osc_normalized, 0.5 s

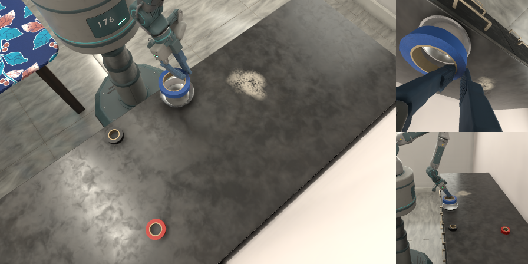R 424 112 92, 51 15 -85, -25 97 2, 15. Camera 873 -189 904, -28 22 -93, 63 78 -1

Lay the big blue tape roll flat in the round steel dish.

[0.035, -0.001, -0.194, 0.000, 0.000, 0.000, 0.99]
